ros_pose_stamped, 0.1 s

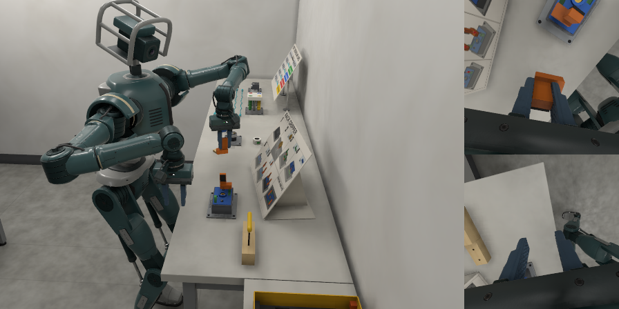R 343 -379 183, 0 0 -100, -97 -25 0, 39. L 366 39 188, 0 1 -100, -85 -52 -1, 23. Base. Camera 793 -1294 851, -25 86 -45, 96 29 2
right_pose: {position: {x: 0.3434, y: -0.3791, z: 0.1829}, orientation: {x: 0.791, y: -0.612, z: 0.000, w: 0.001}}
right_gripper: {position: 0.0391}
left_pose: {position: {x: 0.3657, y: 0.0389, z: 0.1876}, orientation: {x: -0.873, y: 0.488, z: 0.002, w: 0.004}}
left_gripper: {position: 0.0231}
base: {forward: 0.0000, left: 0.0000, turn_left: 0.000}

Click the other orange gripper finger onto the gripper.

right_pose: {position: {x: 0.3434, y: -0.3792, z: 0.1829}, orientation: {x: 0.791, y: -0.612, z: 0.000, w: 0.000}}
left_pose: {position: {x: 0.3840, y: -0.0253, z: 0.1912}, orientation: {x: -0.846, y: 0.533, z: 0.001, w: -0.001}}
left_gripper: {position: 0.0000}
base: {forward: 0.0001, left: -0.0001, turn_left: 0.000}
